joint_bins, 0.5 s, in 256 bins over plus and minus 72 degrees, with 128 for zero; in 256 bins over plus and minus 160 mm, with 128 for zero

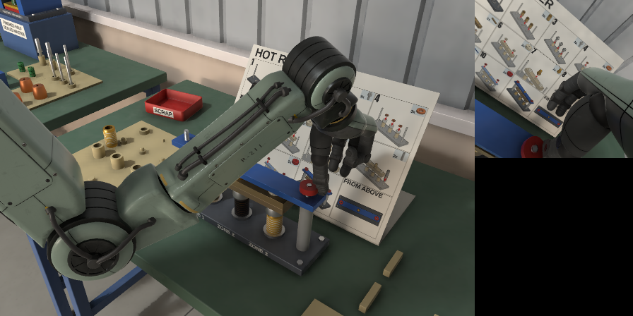R joints -7 18 108 19 -94 -26, 617 146 162, -1 0 -100, 78 63 0, 49, tips 13 20 148, 31 88 150, 8 88 150, -13 49 79. Torso joints 704. Base. Camera 341 -406 597, 16 81 -56, 98 -20 -1

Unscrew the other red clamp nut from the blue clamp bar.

128 120 139 128 125 130 101 133 129 129 128 128 128 128 128 128 128 128 128 128 128 128 128
